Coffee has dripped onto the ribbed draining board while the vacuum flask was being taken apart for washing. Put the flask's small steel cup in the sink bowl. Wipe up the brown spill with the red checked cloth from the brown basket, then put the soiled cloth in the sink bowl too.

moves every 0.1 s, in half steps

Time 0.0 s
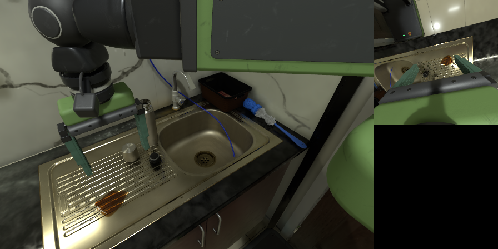C539 R466581316500600500416500445110e490514312

hold
R496500511500494500500
R491500526500486500500
R483500548500476500500
R475500568500466500500
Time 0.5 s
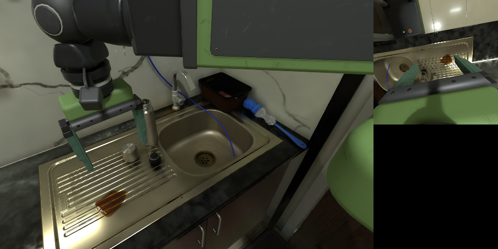C539 R464581321500600500421500438110e489514315

R470500583500458500500
R467500590500454500500
R468500594500454500500
R468500594500454500500
R468500594502452502500
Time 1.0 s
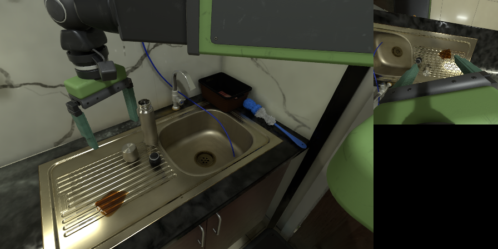C539 R457581339500600499445499417110e482514331

R466500594502452502500
R466500594502452502500
R466500594502452500500
R468500594500452500500
R468500594500454500500
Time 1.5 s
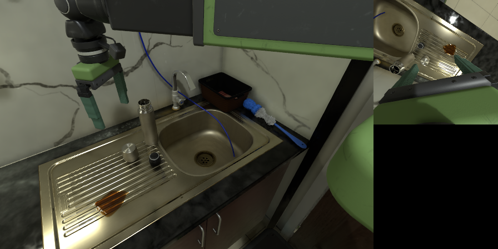C539 R451581356500600500473500404110e474514347

R468500594500454500500
R468500594502454500500
R468500594502452502500
R466500594502452502500
R470500585500458502500
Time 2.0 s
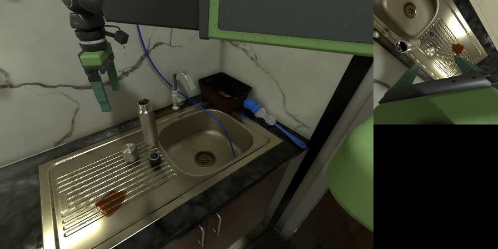C539 R443581377500600500509500400110e466514364

R475500570500466500500
R483500548502476500500
R491500526502486500500
hold
hold
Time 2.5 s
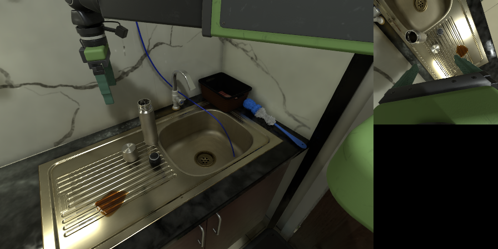C539 R441581384500600500523500403110e462514372

hold
hold
R500502500
R500510500e500510500
R500520500e500520500
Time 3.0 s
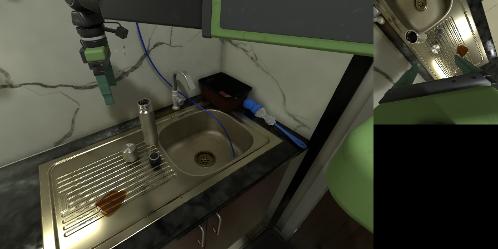C539 R441582384500600500523500403110e462515372

R500532500e500532500
R500544500e500544500
R500556500e500552500
R500568500e500558500
R500572500e500560500
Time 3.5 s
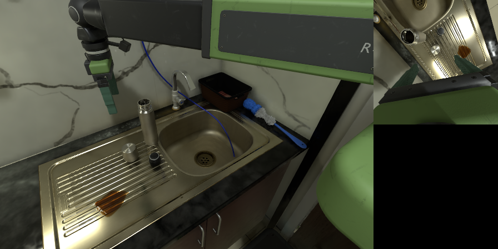C539 R441592384500600500523500403110e462523372

R500572500e500560500
R500574500e500560500
R500572500e500560500
R498572500e500560500
R500572500e500560500
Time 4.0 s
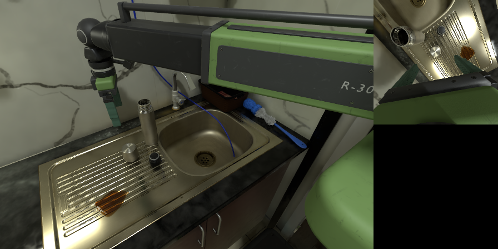C539 R440604384500600500523500403110e462536372

R500572500e500560500
R500572500e500560500
R500574500e500560500
R500574500e500560500
R500572500e500560500
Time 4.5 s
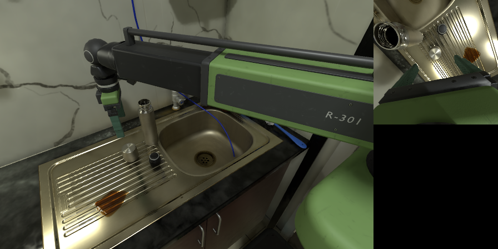C539 R441617384500600500523500403110e462548372

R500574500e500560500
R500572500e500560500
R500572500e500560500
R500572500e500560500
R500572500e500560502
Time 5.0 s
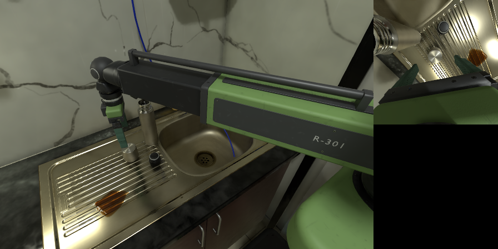C539 R441629384500600500523500403110e462561372

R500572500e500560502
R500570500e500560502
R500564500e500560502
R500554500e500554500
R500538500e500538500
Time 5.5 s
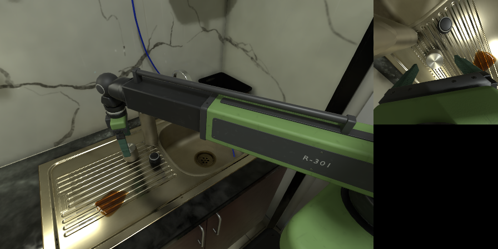C539 R441640384500600500523500403110e462573372

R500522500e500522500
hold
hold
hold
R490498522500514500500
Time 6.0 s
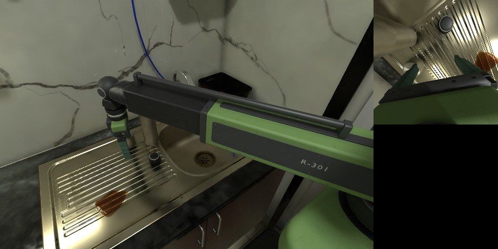C539 R441643384500600500522500403110e462576372

R480498543500530500500
R473500560500540500500
R472500563500542502500
R481500547500532502500
hold
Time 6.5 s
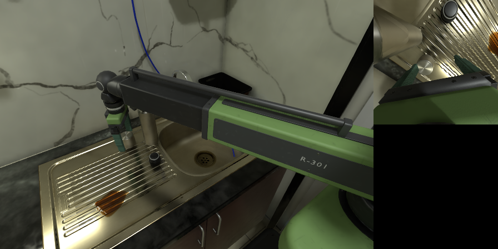C539 R436643395500600500498500400110e458576381

hold
hold
hold
R498500509500508500500
R495500515500518498500
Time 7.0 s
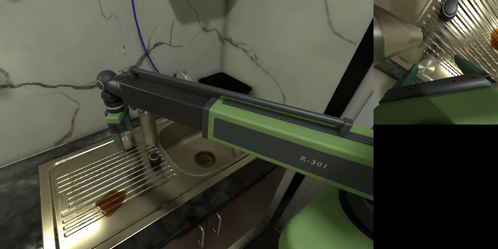C539 R435643396500600500494500400110e457576383

R491500524500530498500
R488500533500540498500
R487500537500546500500
R487500537500548500500
R488500533500542500500
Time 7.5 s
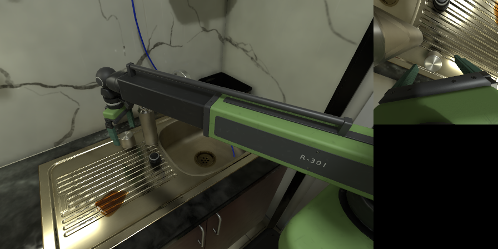C539 R433643402501600500466500406110e454576389

R491500526500534500500
R495500515500522500500
R498500509
hold
hold
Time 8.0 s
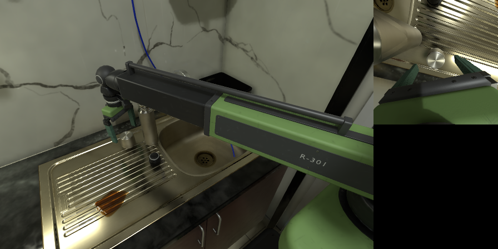C539 R432643405501600500455500411110e453576392

hold
hold
hold
R500502500
R500504500
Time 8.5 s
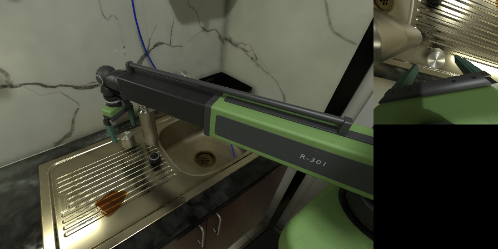C539 R432643405501600500455500411110e453576392

R500506500
R500506500
R500506500
R500508500
R500510500
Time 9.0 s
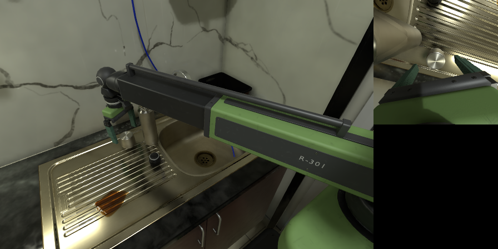C539 R432644405501600500455500411110e453577392

R500510500
R500512500
R500512500
R500512500
R500512500
